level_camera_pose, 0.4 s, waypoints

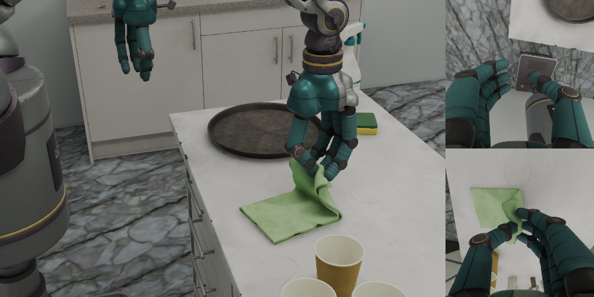R 203 661 1131, 2 100 -1, 87 -1 49, 6, tips 0 -17 231, 37 3 233, 0 17 235, -37 4 233. L -261 590 1608, 0 100 0, 39 0 -92, 52, tips 0 42 232, 37 -39 235, 0 -38 234, -37 -39 235. Camera 783, -1 48 88, 100 3 0
R551665533502600499587499549006t500500500i500500500m500500500r500500500 L435647652500600500539500408052t500500500i500500500m500500500r500500500

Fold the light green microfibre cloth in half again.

R535679524500600500588500548000t500508497i500498500m500493497r500499499
